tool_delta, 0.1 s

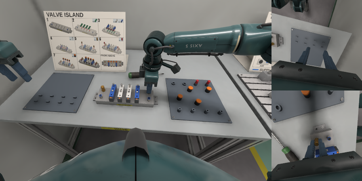R 59 380 350, 0 100 0, -10 0 -100, 14. L -409 273 307, 0 100 1, -100 0 7, 45. Base. Head 0 48. Camera 428, 0 74 67, 100 0 0

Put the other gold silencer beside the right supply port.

R501500500500500488494 L500500500 B500500500
